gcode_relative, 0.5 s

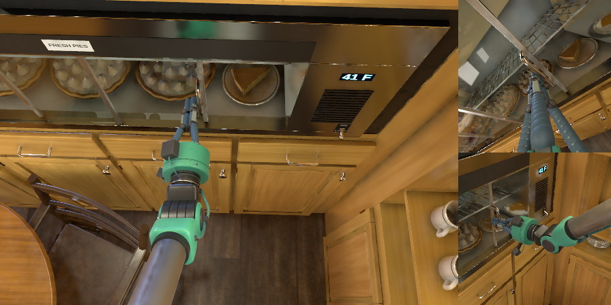R 926 -61 511, 98 1 -18, 1 -100 0, 2. Camera 488 -158 1349, 35 0 -94, 3 -100 1

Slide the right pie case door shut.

G91 G1 X-0.5 Y-52.6 Z-1.9 A0.0 B0.0 C-0.2 S0.0
